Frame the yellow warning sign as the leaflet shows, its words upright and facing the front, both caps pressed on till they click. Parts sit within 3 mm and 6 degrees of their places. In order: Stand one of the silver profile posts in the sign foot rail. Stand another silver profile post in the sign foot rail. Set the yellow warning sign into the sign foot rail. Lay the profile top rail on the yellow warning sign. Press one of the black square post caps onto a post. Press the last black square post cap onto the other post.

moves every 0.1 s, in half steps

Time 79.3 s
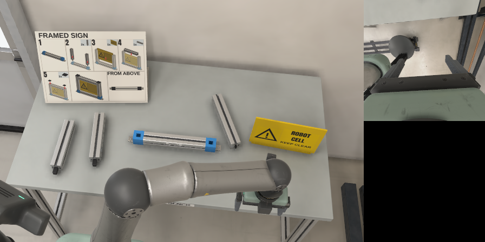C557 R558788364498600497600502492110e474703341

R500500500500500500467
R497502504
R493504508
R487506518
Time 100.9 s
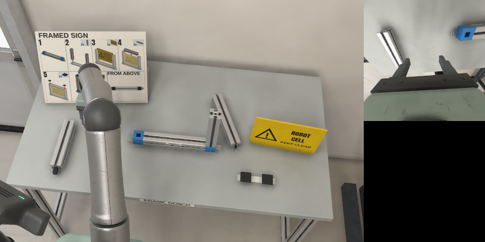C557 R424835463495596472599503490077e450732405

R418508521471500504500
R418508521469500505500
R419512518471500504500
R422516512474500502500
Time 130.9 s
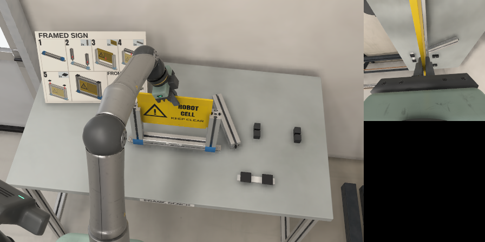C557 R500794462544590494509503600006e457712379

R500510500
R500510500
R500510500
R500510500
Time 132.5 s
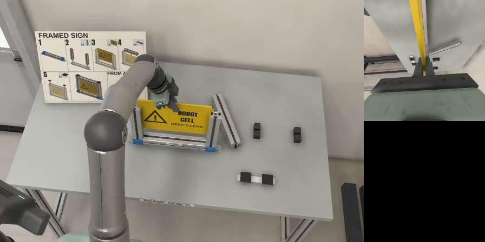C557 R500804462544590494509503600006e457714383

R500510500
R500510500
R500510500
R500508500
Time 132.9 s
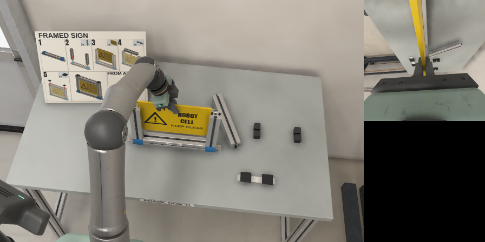C557 R500807462544590494509503600006e457714384

R500510500
R500510500
R500510500
R499510498
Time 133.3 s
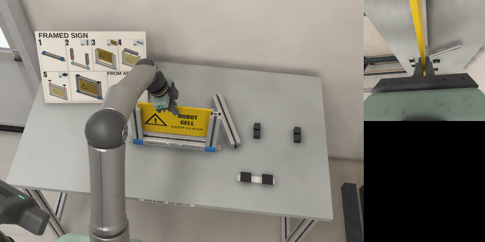C557 R500809462544590494509503600006e457715385

R499510498
R500510500
R500510500
R498510501
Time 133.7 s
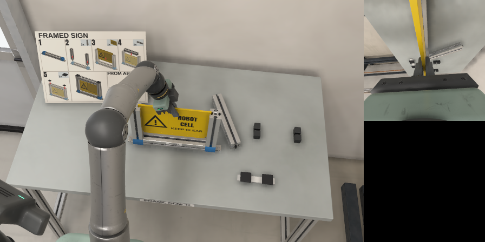C557 R500812462544590494509503600006e457716386

R498510501
R500510500e495504507
R500510500e494504506
R498510501e497504506
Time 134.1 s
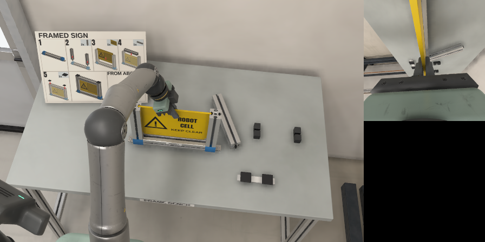C557 R500814462544590494509503600006e456716387

R500510500
R500510500
R499510498
R499510498
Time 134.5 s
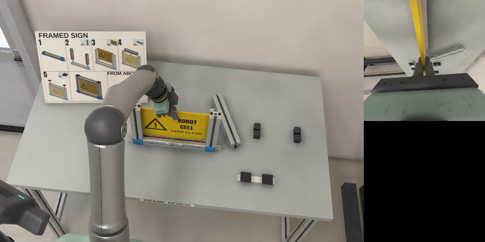C557 R500817462544590494509503600006e456717388

R500508500
R501508502
R500508500
R499506498
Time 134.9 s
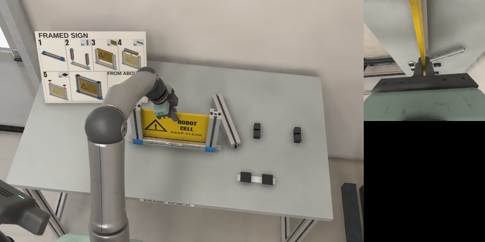C557 R500819462544590494509503600006e456718389

R500506500
R500506500
R500506500
R500506500
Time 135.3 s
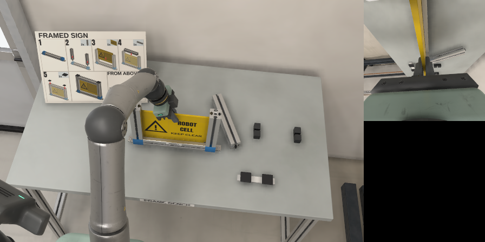C557 R500821462544590494509503600006e456718390

R500506500
R500504500
R500504500
R500506500
R500510500
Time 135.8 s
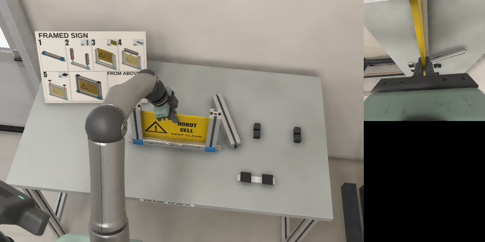C557 R500821462544589494509503600006e456719390

R500512500
R500500500
hold
hold
hold
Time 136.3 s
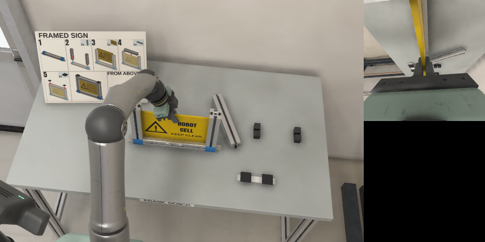C557 R500821462544589494509502600006e456719390

hold
hold
R500500500500500500540
R500500500500500500540
R500500500500500500540
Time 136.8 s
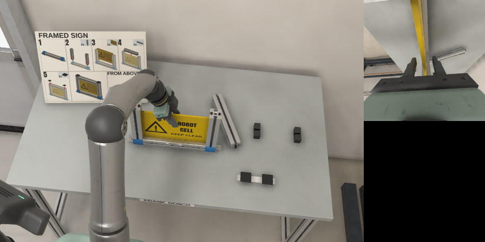C557 R500821462544589494509502600047e456719390

R500500500500500500530
hold
hold
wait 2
R500496500
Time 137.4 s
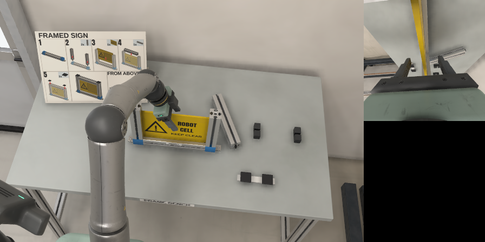C557 R500821462544589494509503600072e456719390

R500488500499500503500
R498472501501500506500
R496452502501500511500
R497440499500500513500
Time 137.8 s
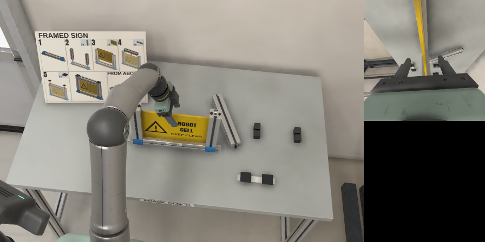C557 R499813462539592494508503600072e458716387

R497440499500500513500
R497450499502500512500
R497466499502500508500
R500482500500500504500
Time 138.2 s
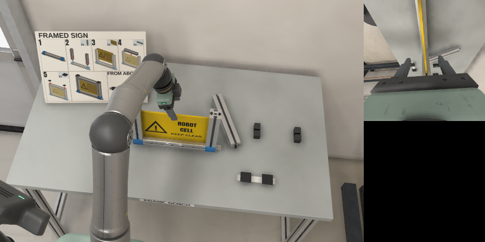C557 R499804462532595496508502600072e460713381

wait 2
R500500500
hold
R503500501500502500500
R506500503500504500500
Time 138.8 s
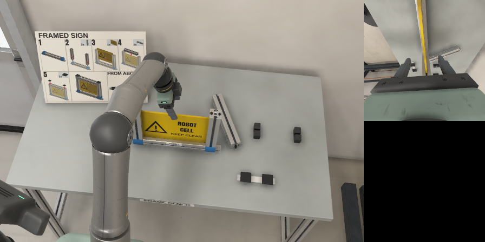C557 R499803462531595495509502600072e461713381

R510500506501506502500
R516498509502512504500
R524498512503516505500
R532498517503520505500
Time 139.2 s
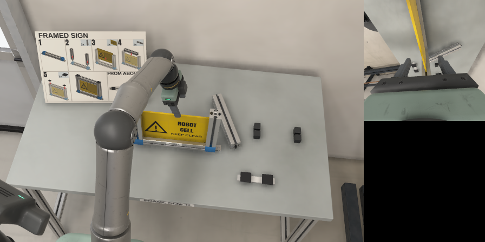C557 R504803464528596494519501598072e462715384

R538498521506524506500
R542498523506528506500
R543496525504528507500
R543498525504528507500
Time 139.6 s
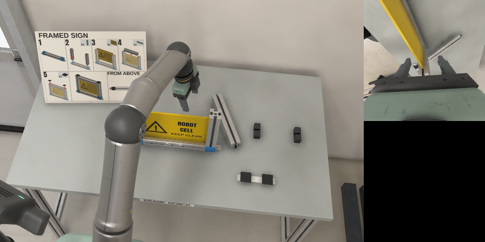C557 R513802470521597492539500592072e467720390

R544498524506530508500
R544496524506530508500
R544496524506528506500
R543498525506528506500
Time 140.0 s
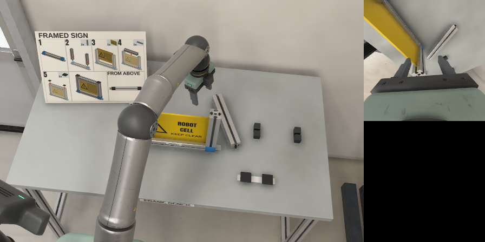C557 R523801475514599492559498581072e474726397

R543498525505528509500
R543498525505528509500
R543498525506528506500
R543498525506528506500
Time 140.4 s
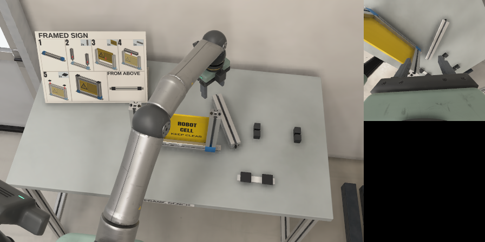C557 R533801480506600493576500566072e482735403

R544502524506528506500
R544508524506528506500
R540522520504528507500
R537540514503526505500
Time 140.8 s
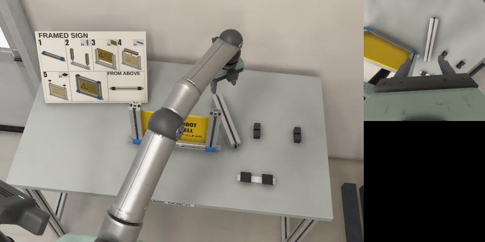C557 R542804485500600496588502548072e491747408

R532556510503524501500
R530568505502522499500
R524576503500520500500
R520582503500516500500
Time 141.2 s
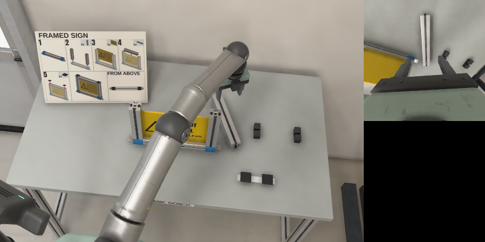C557 R548820485499600496595502532072e496756411

R513582502500508500500
R504582500500504500500
R503580501
R500576500
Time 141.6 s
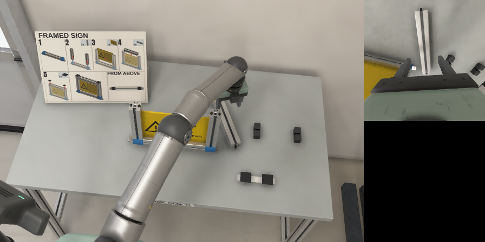C557 R550838486499600496596502530072e498762413

R500566500
R500552500
R500538500
R500526500
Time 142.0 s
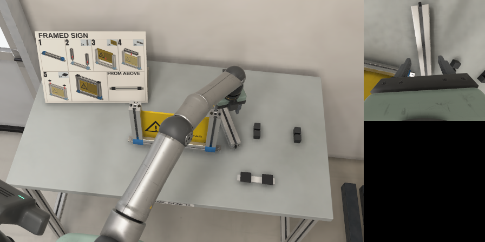C557 R550849486499600496595502530072e498767415

R500514500
hold
hold
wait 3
R500502500
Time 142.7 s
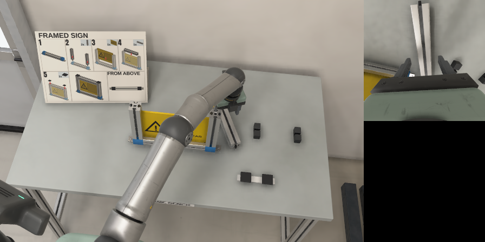C557 R550850486499600496595502530072e498767415

R501506497
R501510497
R502514495
R502518492e495500503
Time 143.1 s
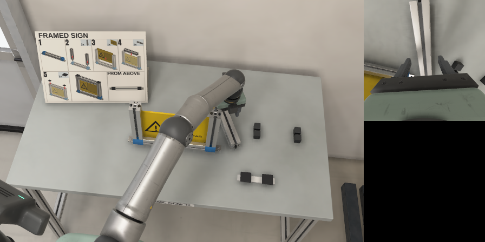C557 R550853485499600496595502530072e498768415

R502520492
R501522493
R502524492
R502524492
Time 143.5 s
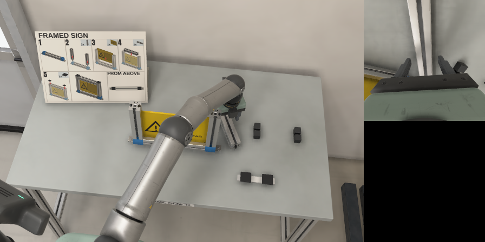C557 R550858483499600496595502530072e498768415

R501524493
R502520495502500499500
R502516495
R501510497
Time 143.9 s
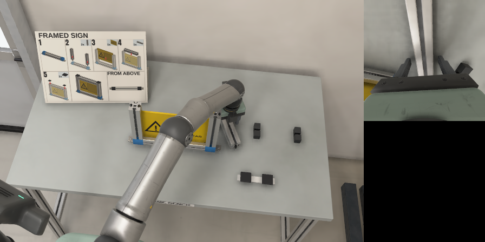C557 R551862482499600497595501530072e498769415

R502506499
hold
R499500498
hold
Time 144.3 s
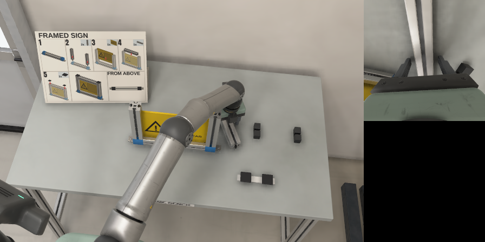C557 R551863481499600497595501530072e499769415

hold
hold
R500500500500500500460
R500500500500500500460
R500500500500500500460
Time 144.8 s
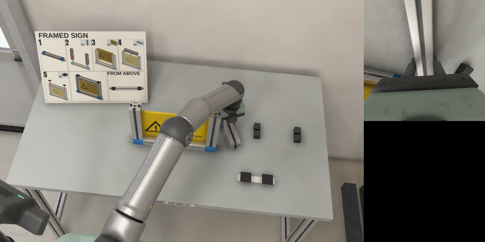C557 R551863481499600497595501530039e499769415

R500500500500500500490
R500500500500500500490
R500500500500500500490
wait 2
R500494500
R500486500
R501470502
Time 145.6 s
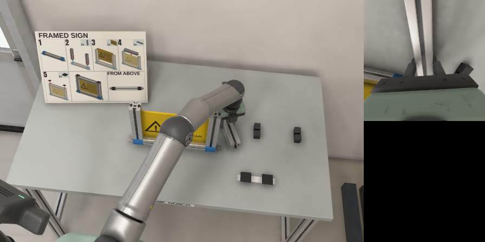C557 R551861481499600497595502530040e498768415

R501458502
R501442502
R501432502
R501426502
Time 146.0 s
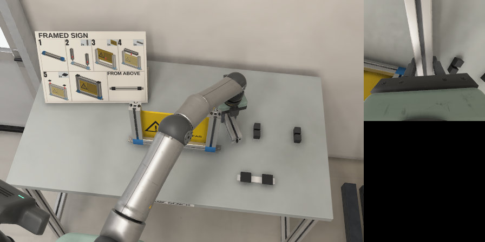C557 R551850482499600497595502530040e498763413

R501424502
R499422503
R496424502500498500500
R495426503500494500500
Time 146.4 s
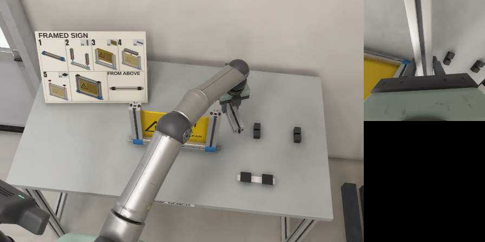C557 R551833482500600497595501530040e496756411

R492428502500488500500
R491434500501482502500
R487438498501478502500
R485440497500474500500
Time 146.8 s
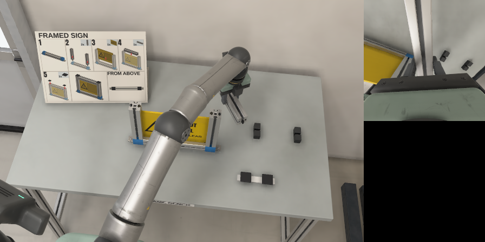C557 R549818482499600497591502542040e495751408

R482440496500472500500
R481442494500470500500
R481444494500470500500
R478446496500470500500
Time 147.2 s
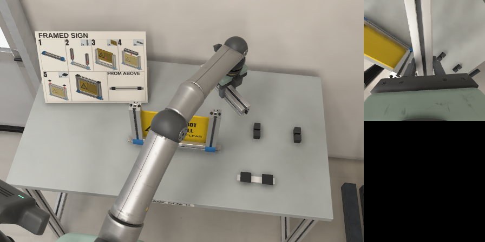C557 R544806481500600497578502562040e493745406

R474450493500470500500
R468458487500470500500
R462466484500470500500
R455474479500468500500
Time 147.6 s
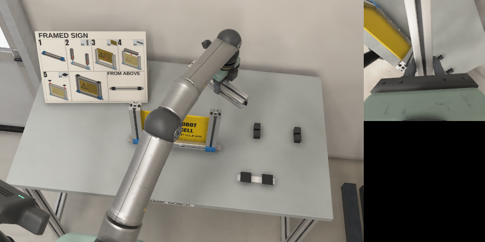C557 R537797479502600497561502579040e489737401

R447482474501468502500e462450471
R443488469501470502500e460452467
R440494468500470500500e466452461
R439494467500470500500
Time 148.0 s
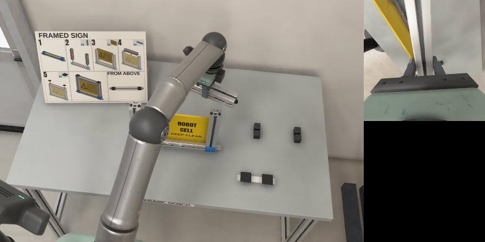C557 R525795473502600497540501592040e480726393

R437494468498470501500
R437494468498470501500
R440496468501470502500
R446502470501474502500
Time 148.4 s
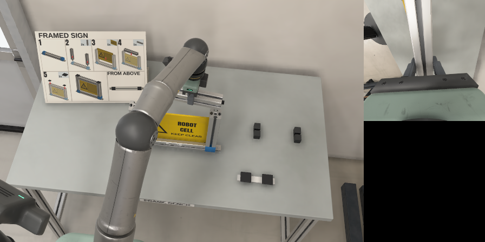C557 R511794466502600498517502598040e474717384

R456512476500480500500
R471522484
R484528491498498501500
R493524495
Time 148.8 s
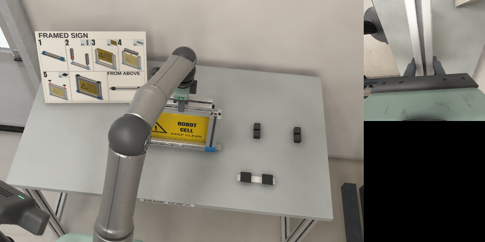C557 R504799462503600498508502600040e471714381

R495514498
R496504497
hold
hold
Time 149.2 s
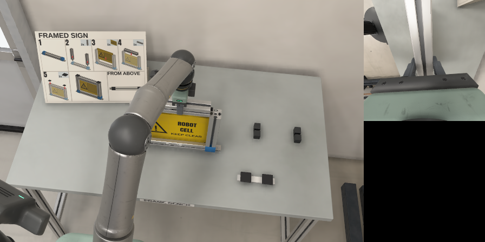C557 R503801462503600497508502600040e471714381

hold
hold
R500498500501498502500
hold
R499500498
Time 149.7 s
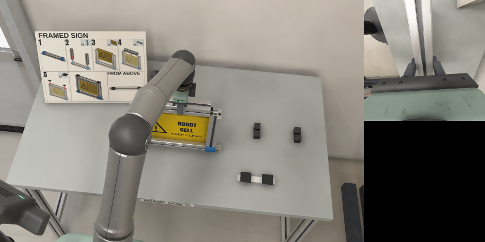C557 R503801462502600498507502600040e471714381

hold
R500502500
hold
R498502501
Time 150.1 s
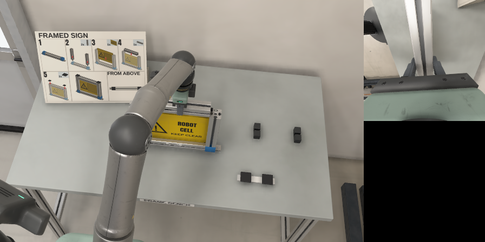C557 R503802462502600498507502600040e471714381

R497502499
R499502498
R500502500
R500504500
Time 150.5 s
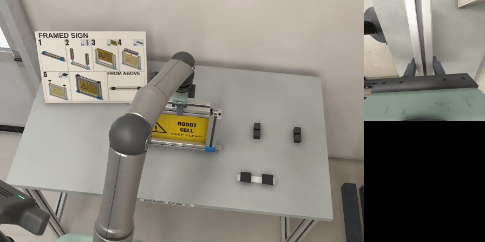C557 R503803462502600498507502600040e471715381

R500504500
R499502498
hold
R500498500
hold
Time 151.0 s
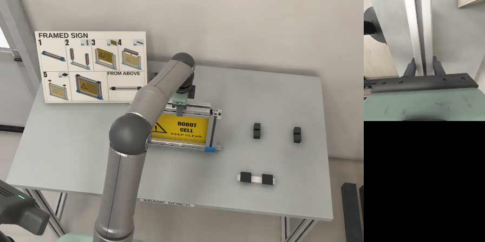C557 R503804462502600498507502600040e471715381

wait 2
R500500500
R500502500
R500504500
R500504500
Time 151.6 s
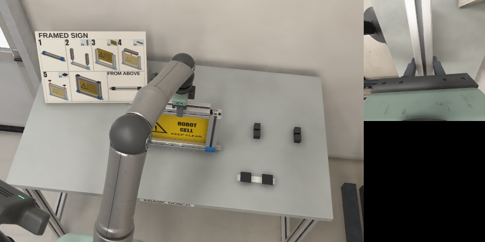C557 R503805462502600498507502600040e472715382

R500506500
R499506498
R500508500
R500508500
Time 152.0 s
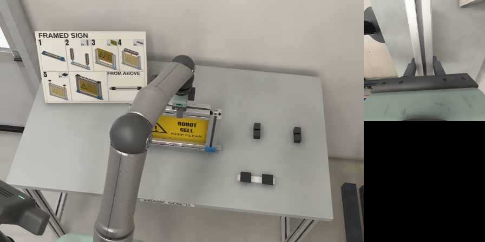C557 R503807462502600498507502600040e472715382

R500508500
R500508500
R500508500
R500508500
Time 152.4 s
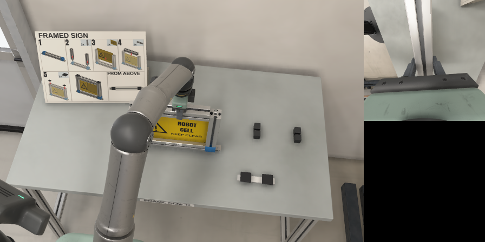C557 R503809462502600498507502600040e472716383

R500506500
R499506498
R499506498
R500504500
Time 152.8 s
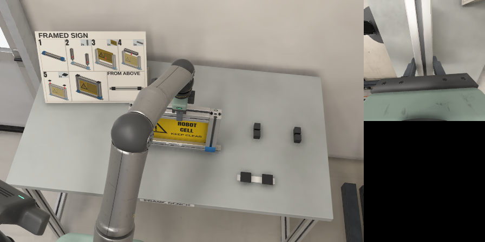C557 R503811461502600498507502600040e472716383

R500504500
R500504500
R500504500
R500504500
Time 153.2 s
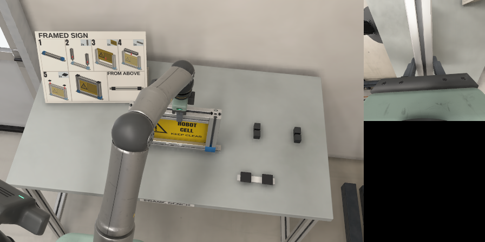C557 R503813461502600498507502600040e472716384

R500504500
R500504500
R500506500
R500508500
R499510498
R499514498
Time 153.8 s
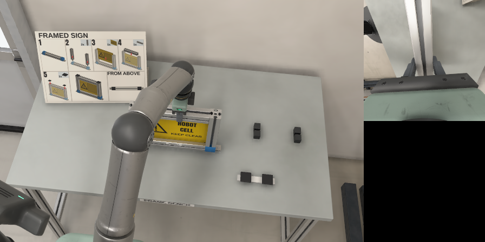C557 R503813462502600498507501600040e473716384

R501498502
hold
hold
hold
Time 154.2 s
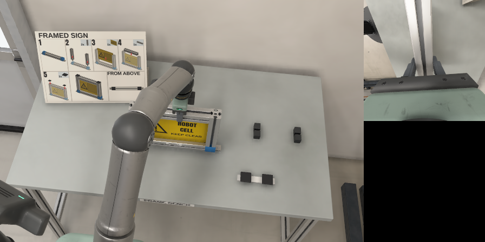C557 R503813462502600498507502600040e473717384

hold
hold
R500500500500500500526
hold
hold
